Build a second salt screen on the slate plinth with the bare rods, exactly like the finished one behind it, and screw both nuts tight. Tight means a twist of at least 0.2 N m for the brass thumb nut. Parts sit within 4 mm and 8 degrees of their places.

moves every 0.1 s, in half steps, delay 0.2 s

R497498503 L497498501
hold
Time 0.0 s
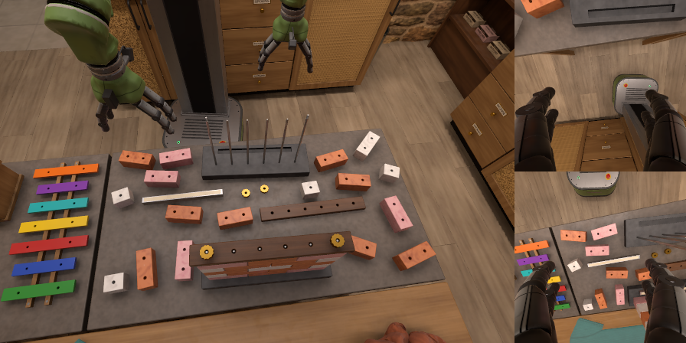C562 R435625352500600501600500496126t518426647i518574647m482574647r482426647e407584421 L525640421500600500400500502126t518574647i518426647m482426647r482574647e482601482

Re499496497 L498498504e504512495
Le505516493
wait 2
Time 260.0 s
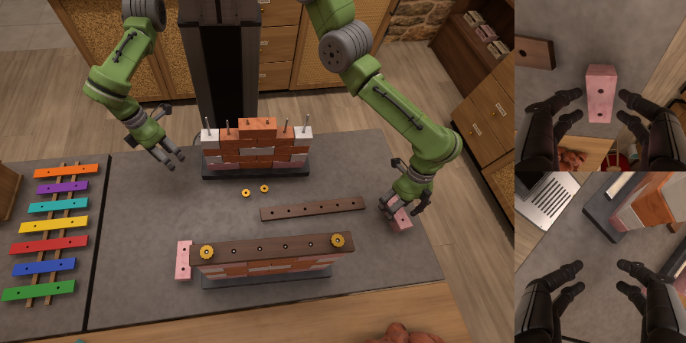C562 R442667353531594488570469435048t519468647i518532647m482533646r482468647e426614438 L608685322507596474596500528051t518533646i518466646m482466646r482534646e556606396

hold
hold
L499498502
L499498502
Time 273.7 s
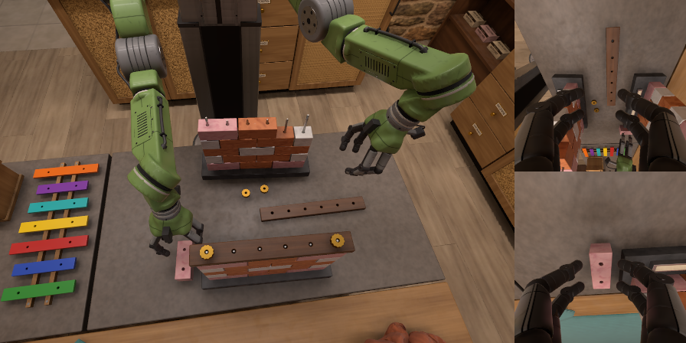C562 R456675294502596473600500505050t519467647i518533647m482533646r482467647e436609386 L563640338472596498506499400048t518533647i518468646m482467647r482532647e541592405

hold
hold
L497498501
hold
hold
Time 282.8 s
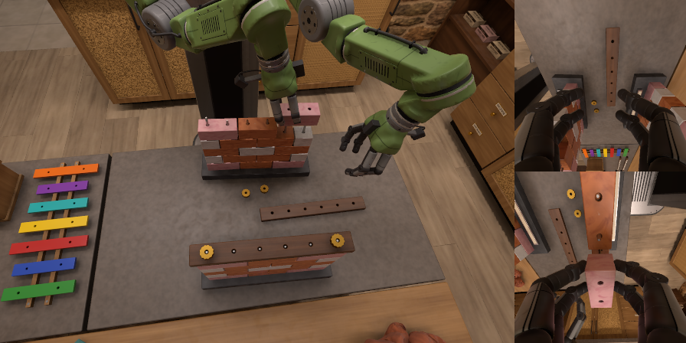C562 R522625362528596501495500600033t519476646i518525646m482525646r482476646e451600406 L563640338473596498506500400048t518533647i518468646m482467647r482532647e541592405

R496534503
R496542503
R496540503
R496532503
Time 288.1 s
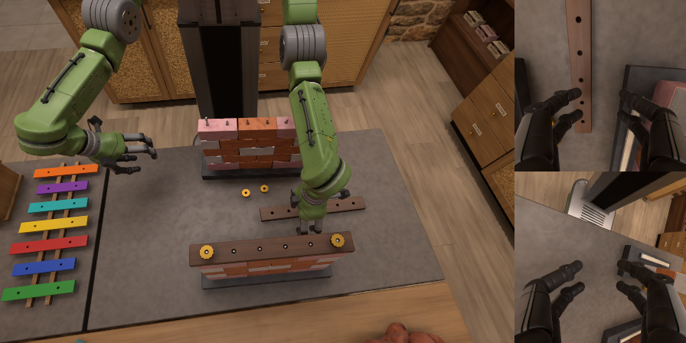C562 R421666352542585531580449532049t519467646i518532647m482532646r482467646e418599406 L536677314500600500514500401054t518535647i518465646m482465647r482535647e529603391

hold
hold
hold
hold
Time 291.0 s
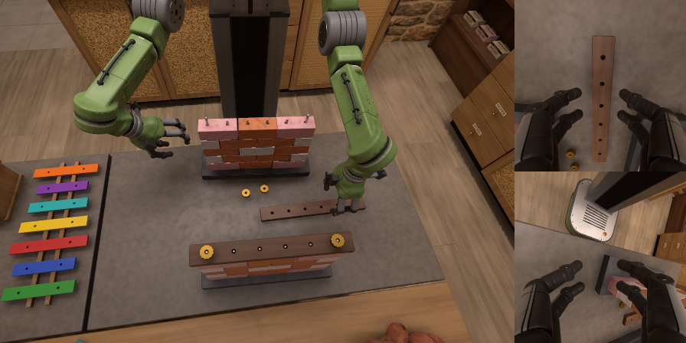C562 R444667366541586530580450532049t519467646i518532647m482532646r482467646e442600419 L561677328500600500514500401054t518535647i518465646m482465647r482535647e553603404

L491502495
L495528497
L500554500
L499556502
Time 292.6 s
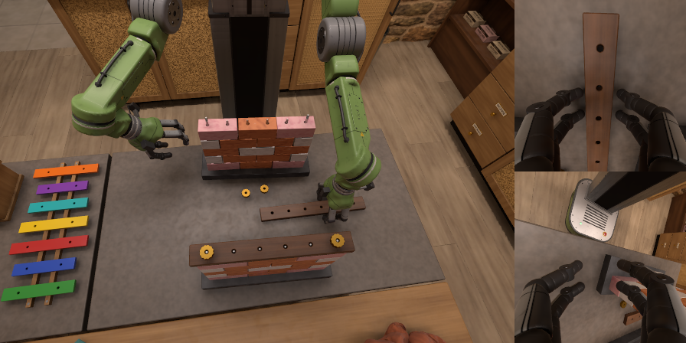C562 R443667366542586530580450532049t519467646i518532647m482532646r482467646e442600419 L559690326500600500514500401039t518527647i518471647m482472647r482528647e553604400

Lt500484493i500522491m500524490r500478491
Lt500473488i500535483m500537481r500464482
L500498500t500472488i500536482m500538481r500462481
Lt500473488
L499488502
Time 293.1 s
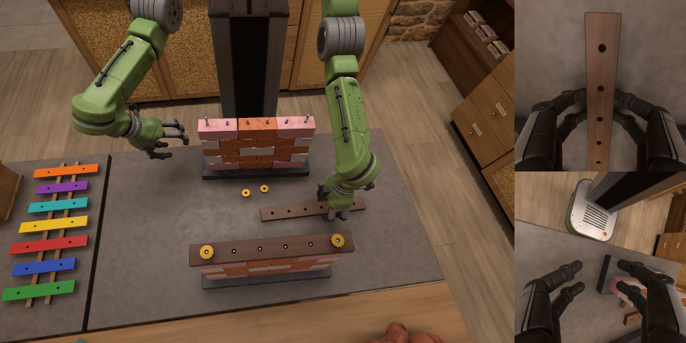C562 R443667366542586530580450532049t519467646i518532647m482532646r482467646e442600419 L559691326500600500514500401034t518525646i518475645m482475646r482525646e553604400

L499478502
L497466501i500536483
L497454501
L499444502
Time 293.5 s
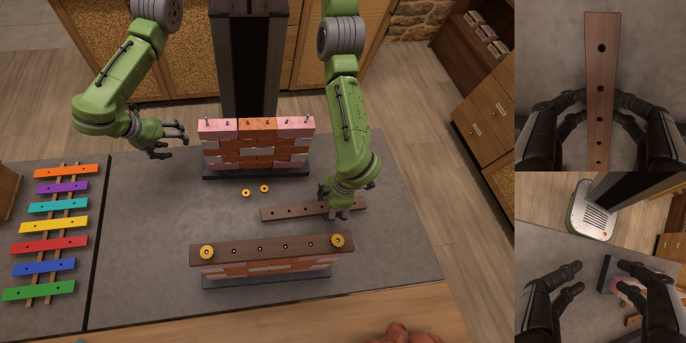C562 R443667366542586530580450532049t519467646i518532647m482532646r482467646e442600419 L559688326500600500514500401033t518524646i518475645m482475646r482525646e552604401

L500442500
L502462501
L502486501
hold
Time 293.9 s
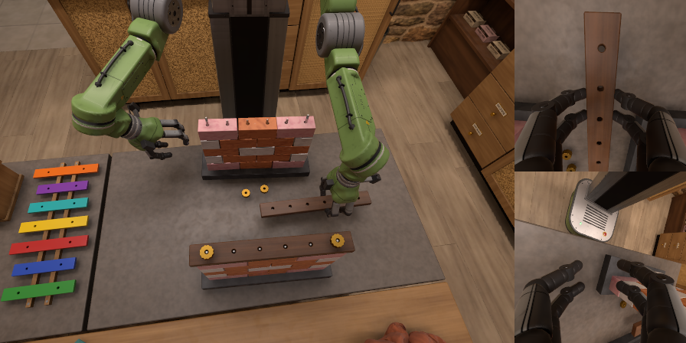C562 R443667366542586530580450532049t519467646i518532647m482532646r482467646e442600419 L559677326500600499514499401033t518524646i518475645m482475646r482525646e552602403

hold
hold
hold
L485470503
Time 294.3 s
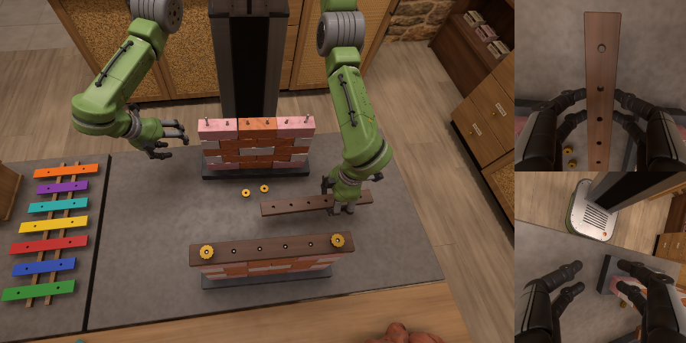C562 R443667366542586530580450532049t519467646i518532647m482532646r482467646e442600419 L559676326500600500514500401033t518524646i518475645m482475646r482525646e552602403

L469442504500502500500
L447426506500504500500
L431424511
L425426514501504503500
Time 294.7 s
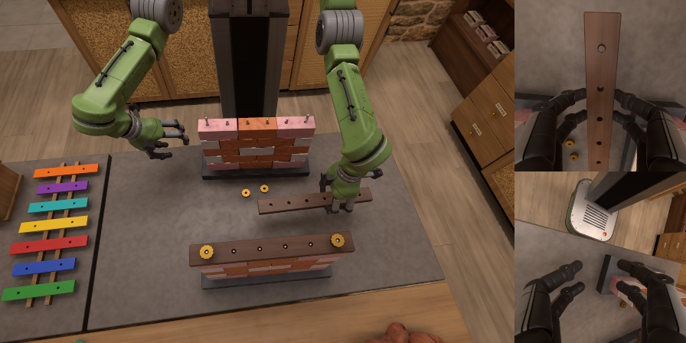C562 R443667366542586530580450532049t519467646i518532647m482532646r482467646e442600419 L554669326501600500513500401033t518524646i518475645m482475646r482525646e550601404

L422430515501504503500
L421430517502504501500
L424428521502504501500
L428426530
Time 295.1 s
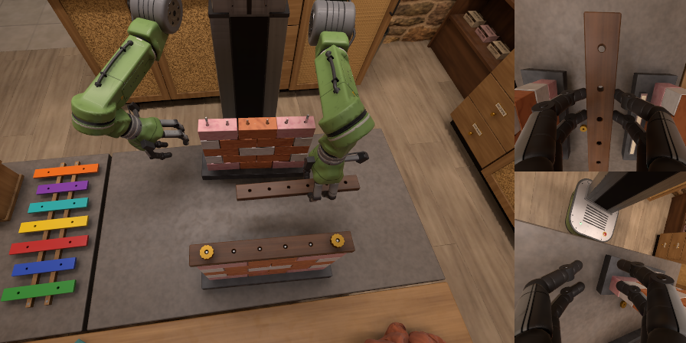C562 R443667366542586530580450532049t519467646i518532647m482532646r482467646e442600419 L538654329500600499510499401033t518524646i518475645m482475646r482525646e544597407

L433424537501504503500
L443426549
L454430562502504501500
L467436575
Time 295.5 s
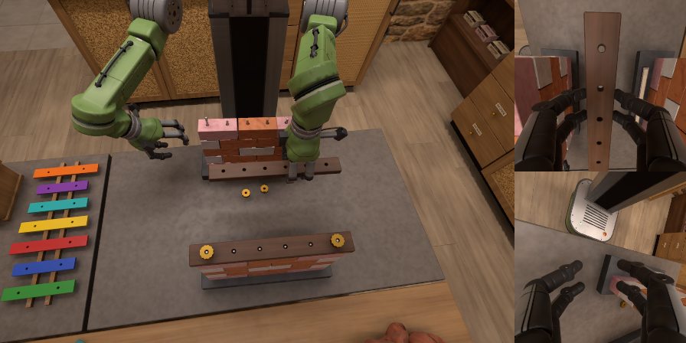C562 R443667366542586530580450532049t519467646i518532647m482532646r482467646e442600419 L523638335500600499508499400033t518524646i518475645m482475646r482525646e540591412

L477444583504502502500
L484452582504502502500
L490462574e508484549
L495484556e506502535
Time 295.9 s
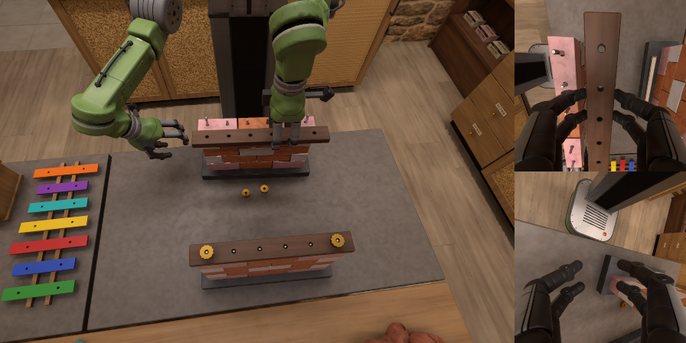C562 R443667366542586530580450532049t519467646i518532647m482532646r482467646e442600419 L517625351500600499506499400033t518524646i518475645m482475646r482525646e540585424

Re500500500 L497504535e505512521
L500508518
hold
hold
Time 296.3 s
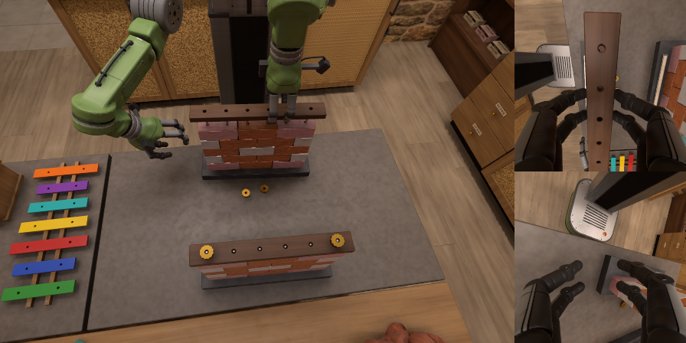C562 R443667366542586530580450532049t519467646i518532647m482532646r482467646e442600419 L516623361500600499506499400033t518524646i518475645m482475646r482525646e542587430

L501500503
hold
hold
L500502504
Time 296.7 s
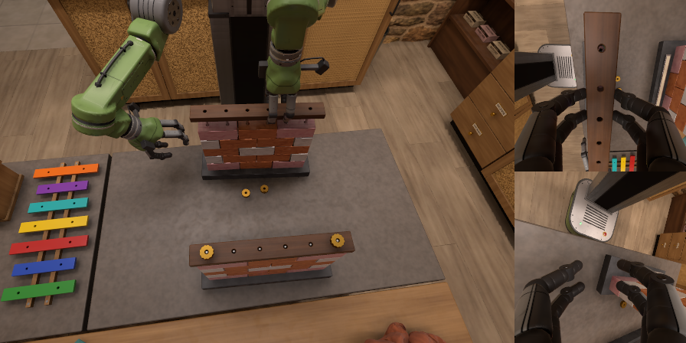C562 R443667366542586530580450532049t519467646i518532647m482532646r482467646e442600419 L516623361500600500506500400033t518524646i518475645m482475646r482525646e542587430

L498506504
L498512504497500501500
L501514503
L501516503
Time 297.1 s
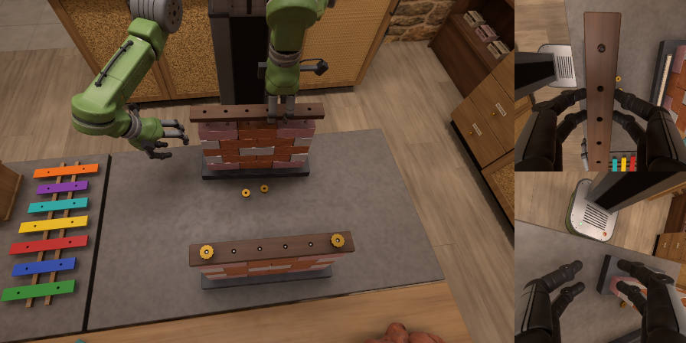C562 R443667366542586530580450532049t519467646i518532647m482532646r482467646e442600419 L515625361500600500505500400033t518524646i518475645m482475646r482525646e542588430

L502516501
L501518503
L501516503
L501508503
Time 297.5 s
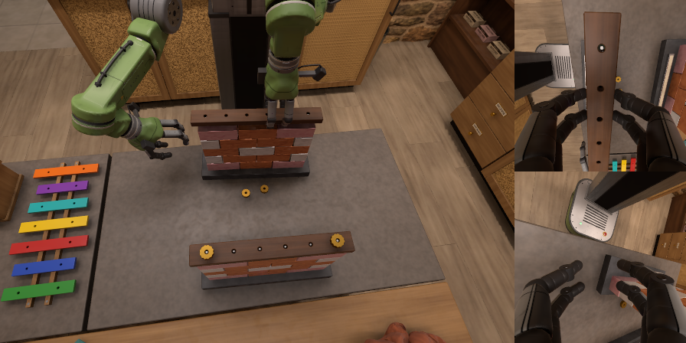C562 R443667366542586530580450532049t519467646i518532647m482532646r482467646e442600419 L515629362500600499506499400033t518524646i518475645m482475646r482525646e542591431

hold
hold
L501498503
hold
hold
L503498504
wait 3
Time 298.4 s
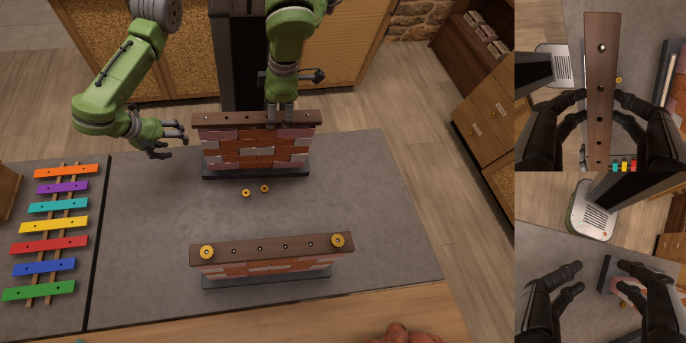C562 R443667366542586530580450532049t519467646i518532647m482532646r482467646e442600419 L515630362500600499506499400033t518524646i518475645m482475646r482525646e542592431

L501504503
L502510501
L502512501
L501508503
hold
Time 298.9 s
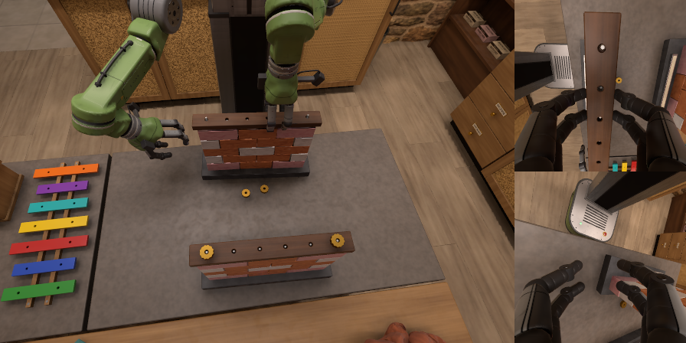C562 R443667366542586530580450532049t519467646i518532647m482532646r482467646e442600419 L516632362500600499506499400033t518524646i518475645m482475646r482525646e542594431

hold
L501502503
Lt500485495i500522492m500522492r500478492
Lt500499500i500502500m500502500r500498500
Lt500501500i500499500m500499500r500501500
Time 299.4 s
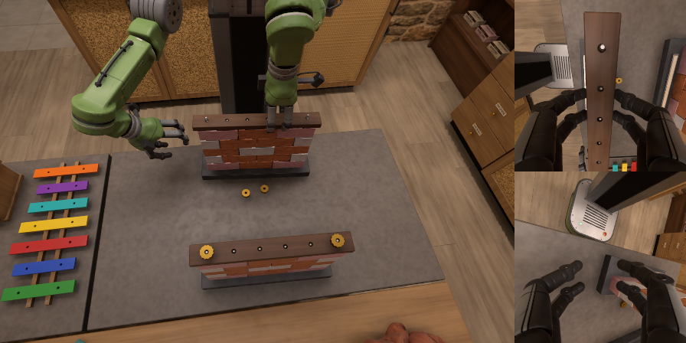C562 R443667366542586530580450532049t519467646i518532647m482532646r482467646e442600419 L516633362499600499506499400034t518525646i518475645m482475646r482525646e542594431

Lt500501500i500499500m500499500r500501500
Lt500501500i500499500m500499500r500501500
Lt500502500i500498500m500498500r500502500
Lt500504500i500496500m500496500r500504500
Li500497500m500497500r500503500
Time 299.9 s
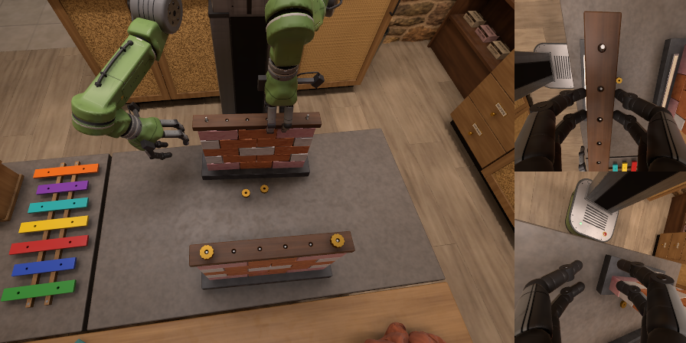C562 R443667366542586530580450532049t519467646i518532647m482532646r482467646e442600419 L515633362499600499506499400039t518527646i518472646m482472646r482527646e542594431

Lm500497500r500503500
Lt500501500i500498500
Lt500501500
Lr500501500
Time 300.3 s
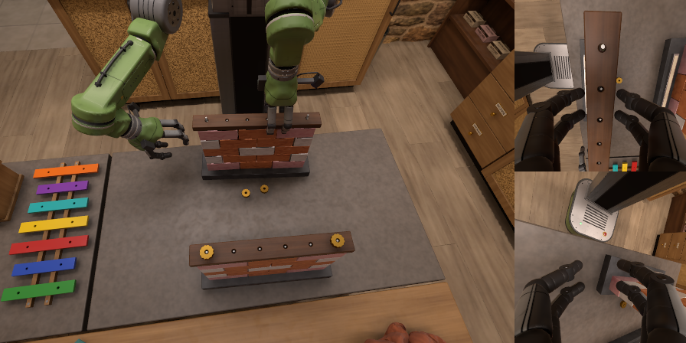C562 R443667366542586530580450532049t519467646i518532647m482532646r482467646e442600419 L515633362499600499506499400048t518532646i518468646m482468646r482532646e542594431

Li500499501
Lt500501501
hold
L501490503
L502472501
L514458494500496500500
L538454479500486500500
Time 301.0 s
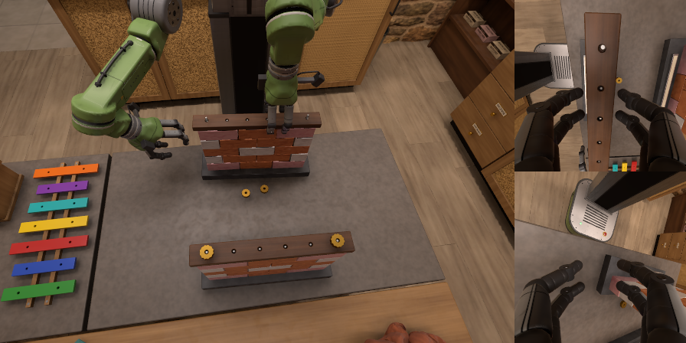C562 R443667366542586530580450532049t519467646i518532647m482532646r482467646e442600419 L515630362499600499506499400049t518533647i518467647m482468646r482532646e542592431

L560458464500476500500
L575466452500468500500
L583472446501464498500e513478455
L585474446501462498500e514480451
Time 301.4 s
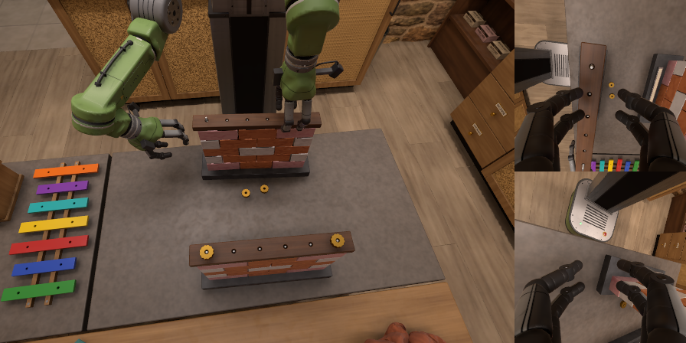C562 R443667366542586530580450532049t519467646i518532647m482532646r482467646e442600419 L527622354499600499522500402049t518533647i518467647m482468646r482532646e543585426

L584476447498460499500e519480451
L584476447498460499500e522480450
L583476446499462497500e525476443
Re499500497 L584474445499462497500e527470444
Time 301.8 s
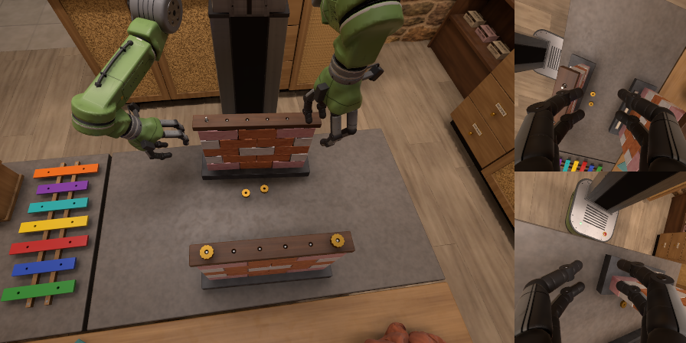C562 R443667366542586530580450532049t519467646i518532647m482532646r482467646e442599419 L545617342499600500549500413049t518533647i518467647m482468646r482532646e547580415

L582476448498462499500
L573476455498464499500
L555480468498474499500
L528488485496486498500
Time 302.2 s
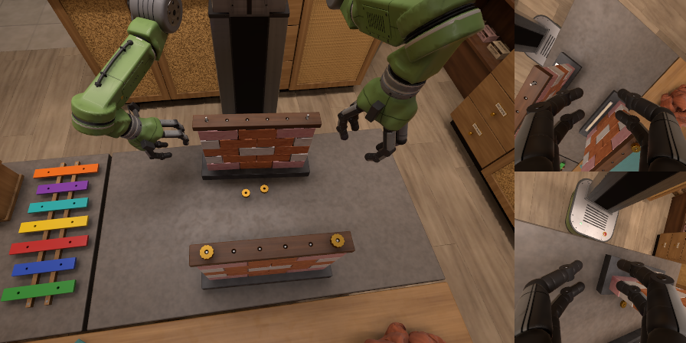C562 R443667366542586530580450532049t519467646i518532647m482532646r482467646e442599419 L562612330500600501571501429049t518533647i518467647m482468646r482532646e554573403

hold
hold
hold
hold
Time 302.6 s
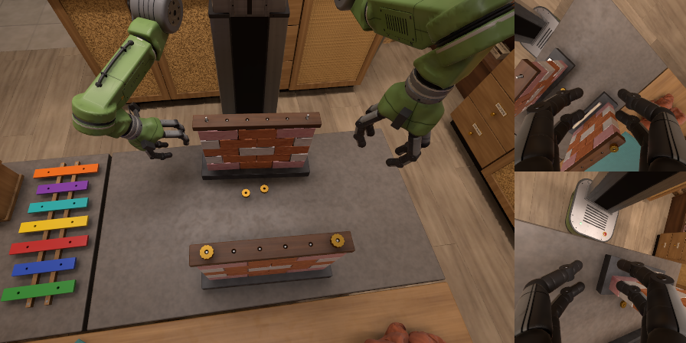C562 R443667366542586530580450532049t519467646i518532647m482532646r482467646e442599419 L566611328500600500575500434049t518533647i518467647m482468646r482532646e555573402

hold
L500502500
hold
Le499490497
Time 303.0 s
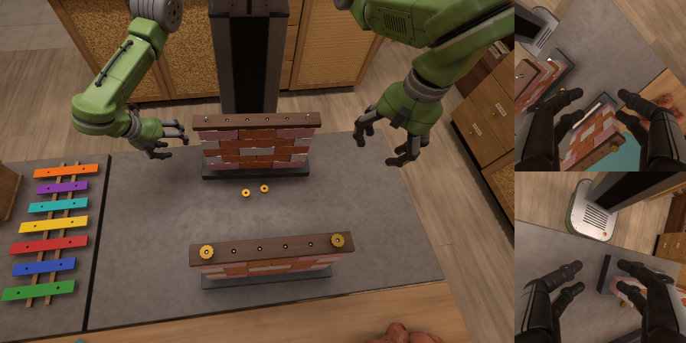C562 R443667366542586530580450532049t519467646i518532647m482532646r482467646e442599419 L565611328500600500575499434049t518533647i518467647m482468646r482532646e555573402

hold
hold
L501498503500500500500
B505498496
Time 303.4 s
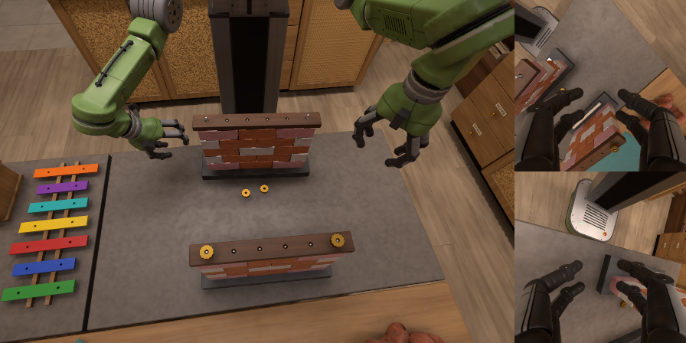C562 R443667366542586530580450532049t519467646i518532647m482532646r482467646e442599419 L565611328500600500575500434049t518533647i518467647m482468646r482532646e555572402

B515493487
B526487476
B535482468
B542478461
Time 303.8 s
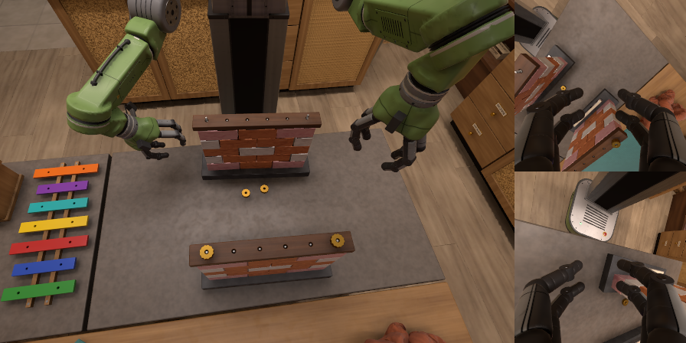C562 R438666363542586528582450530049t519467646i518532647m482532646r482467646e438599415 L559610322500600499572500431049t518533647i518467647m482468646r482532646e550572393

L491502491 B546476457
B547475456
B545476459
B540479463
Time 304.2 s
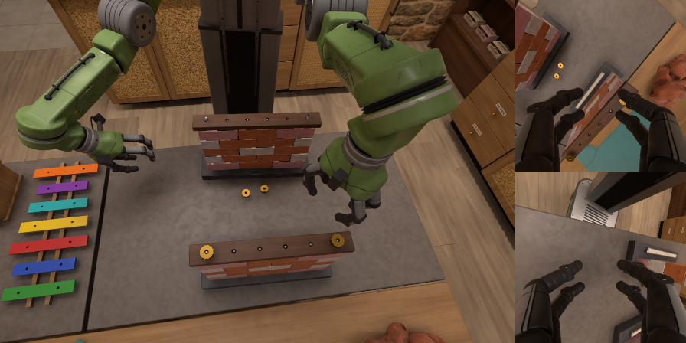C562 R416668350546586523584450519049t519467646i518532647m482532646r482467646e423599404 L530611293500600500563500422049t518533647i518467647m482468646r482532646e532572368

B533483470
B523488478
B512494489
hold
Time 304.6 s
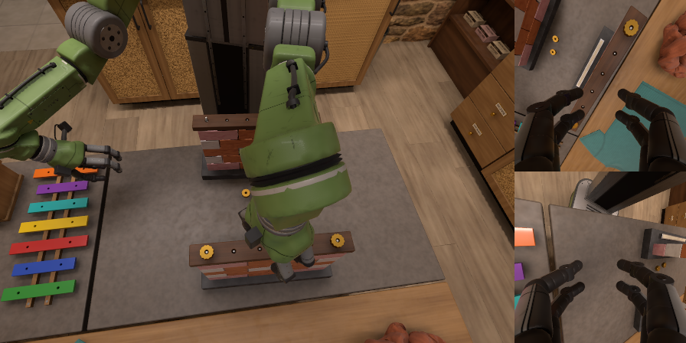C562 R398668344548586519586449511049t519467646i518532647m482532646r482467646e411599397 L507611277501600500556500417049t518533647i518467647m482468646r482532646e516572352

hold
hold
hold
hold
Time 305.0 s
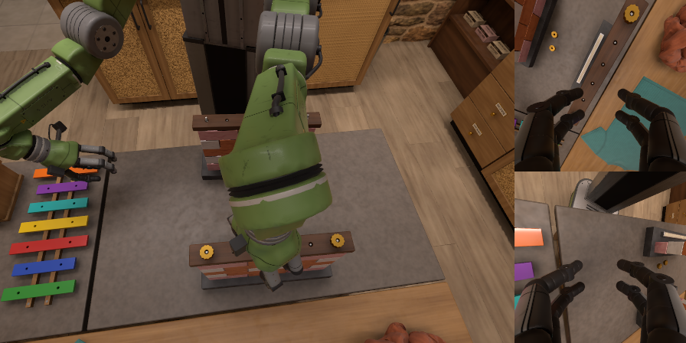C562 R398667344548586518586450511049t519467646i518532647m482532646r482467646e410599396 L507610277500600499555499417049t518533647i518467647m482468646r482532646e515572350

hold
hold
hold
hold
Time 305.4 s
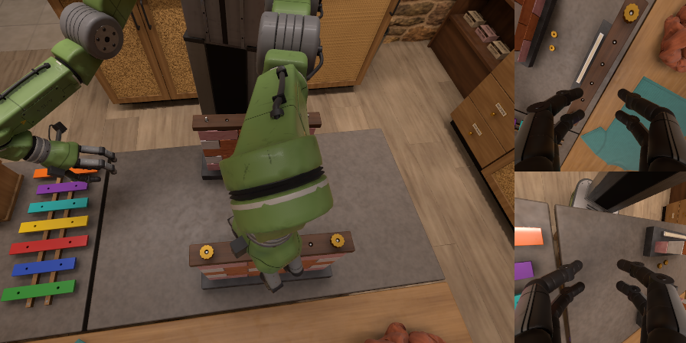C562 R397668343548586519586450511049t519467646i518532647m482532646r482467646e410599396 L506611276500600500555500417049t518533647i518467647m482468646r482532646e515572350

R508498502500502500500
R535500492508510500500t500504500i500495500m500495500r500504500
R566500480516518500500
R586502475520524501500t500504500i500495500r500504500
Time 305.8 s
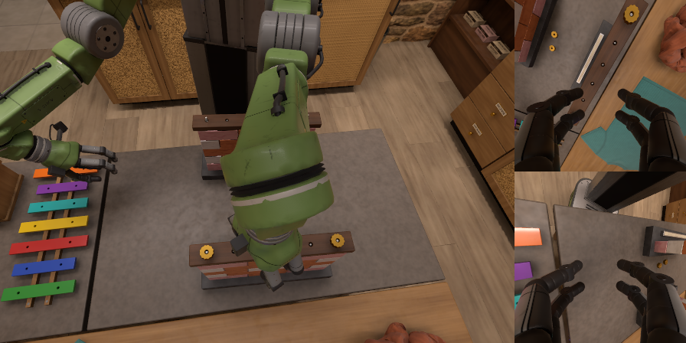C562 R401667343549585519586449507047t519468646i518532647m482532646r482468646e411599396 L506611277500600500555500417049t518533647i518467647m482468646r482532646e515572350

R592504474520526501500t500504500i500497500m500497500r500504500
R596502477520526501500t500506499i500490498m500490498r500510498
R595500481522526501500t500501500i500499500m500499500r500501500
R591502486522526501500t500504499i500494499m500494499r500505499
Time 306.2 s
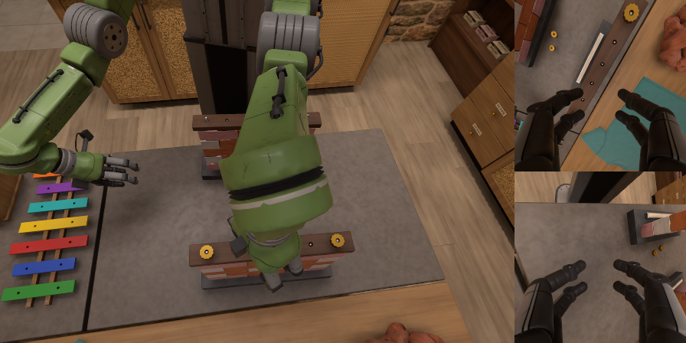C562 R420668337551583523586451484035t519474646i518525646m482525646r482474646e415598393 L506611276500600500555500417049t518533647i518467647m482468646r482532646e515572350

R591504490522526501500t500499501i500504501m500503501r500497501
R592504495522526501500i500503501m500503501r500498501
R595502499522526501500
R595502506522524501500
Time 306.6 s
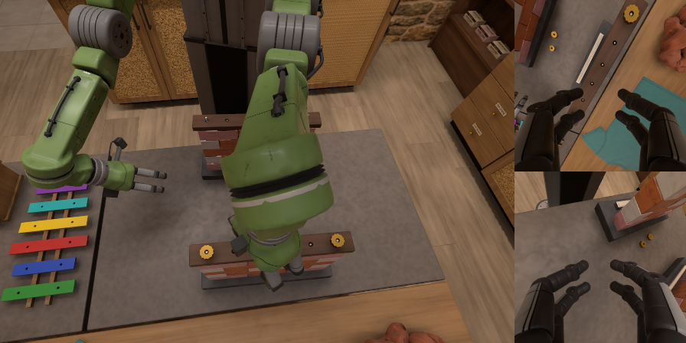C562 R440669335555579528581458460033t519475646i518524646m482524646r482475646e419596391 L506611276500600500555500417049t518533647i518467647m482468646r482532646e515572350

R594502512522524501500
R591502513522524503500
R591502513524524503500
R592502509524524502500
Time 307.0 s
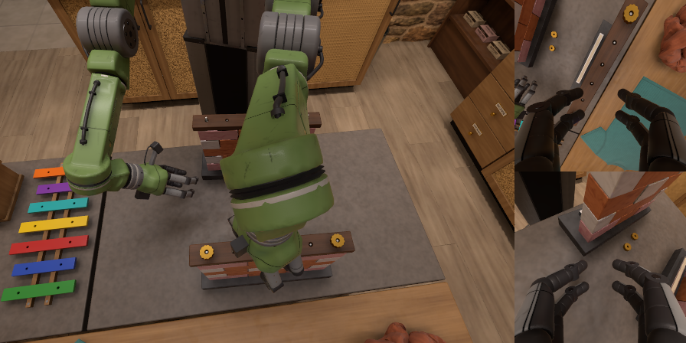C562 R460670336558576531574468440035t519474647i518526647m482526647r482474646e424596390 L506611276500600500555500417049t518533647i518467647m482468646r482532646e515572350

R593502507524524502500
R591500507524522503500
R590498509523522505500
R588502510522522503500
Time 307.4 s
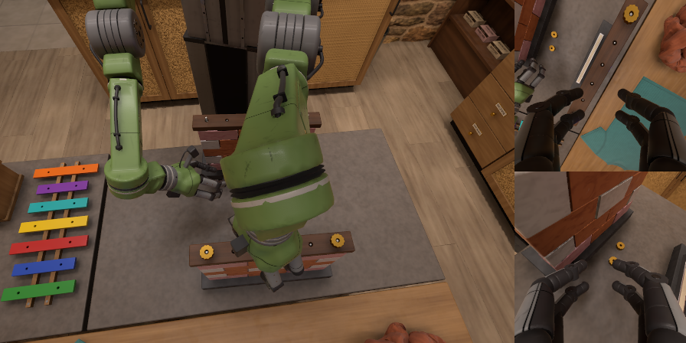C562 R480670338561571535563483424035t519474647i518526647m482526647r482474646e429595386 L506611276500600500555500417049t518533647i518467647m482468646r482532646e515572350

R582510511522520503500e529508480 Le500498498
R558516507518516502500
R534518504512512503500
R514512501506506501500
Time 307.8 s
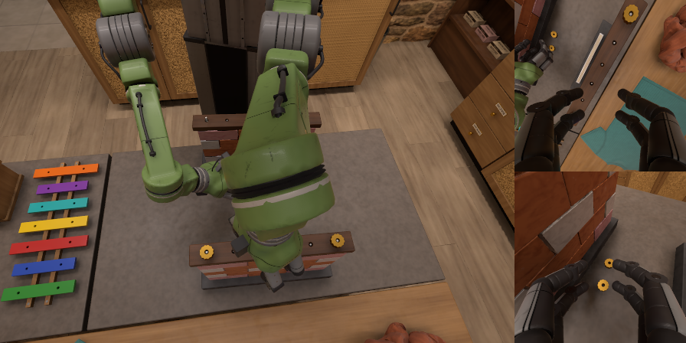C562 R497672339564567537552498415035t519474647i518526647m482526647r482474646e435596382 L506611276500600500555500417049t518533647i518467647m482468646r482532646e515572350

R504504501
hold
hold
hold
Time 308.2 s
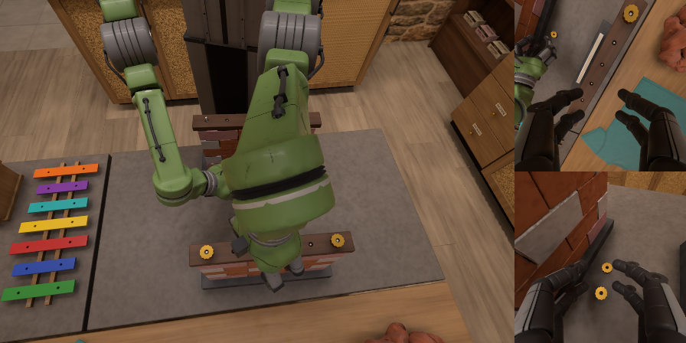C562 R499674339564567538550501413035t519474647i518526647m482526647r482474646e436596380 L506611276500600500555500417049t518533647i518467647m482468646r482532646e515572350

hold
R498498501
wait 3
R496510501
R494524499500502498500
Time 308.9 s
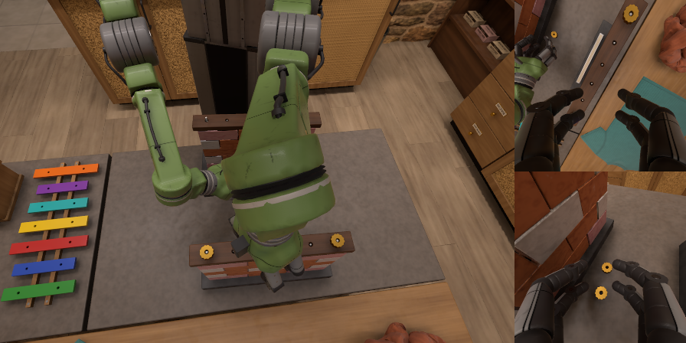C562 R499674339564567538550501413035t519474647i518526647m482526647r482474646e436596380 L506611276500600500555500417049t518533647i518467647m482468646r482532646e515572350

R494538499
R496544499
R498544501
R500536502
